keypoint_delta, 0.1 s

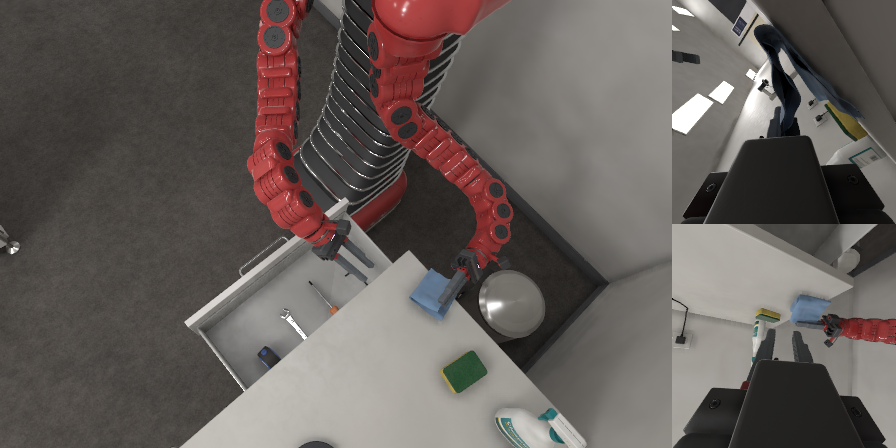R 165 1072 290, 72 57 -40, 46 3 88, 25. L 371 1158 241, -64 -7 -77, 48 74 -46, 2. Camera 1395, 9 93 35, 100 -9 0

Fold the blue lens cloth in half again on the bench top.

R500500500 L507511495501509498503496497
